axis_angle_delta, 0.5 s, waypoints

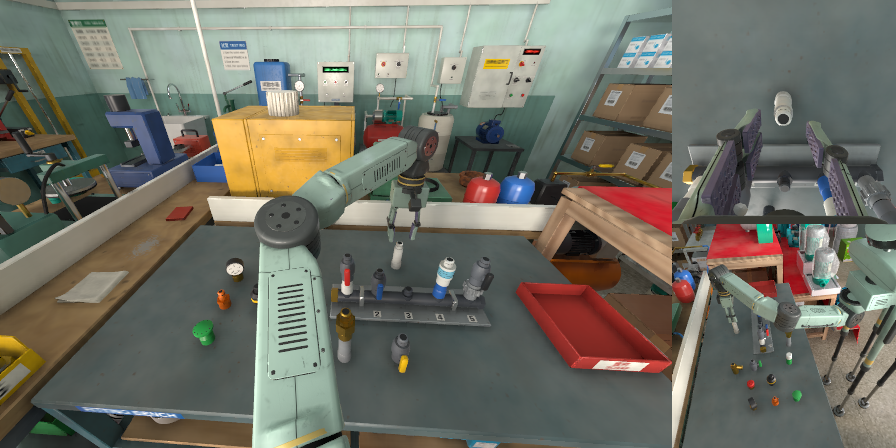R 809 -173 127, 0 -1 -100, -5 -100 1, 46. Base. Camera 245 2 515, 84 1 -54, 2 -100 0

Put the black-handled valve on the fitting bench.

position: -5.0 -6.2 5.6; rotation: 0.24 -0.97 -0.05 0.1; gripper: 5.6
base: 0.0 0.0 0.0
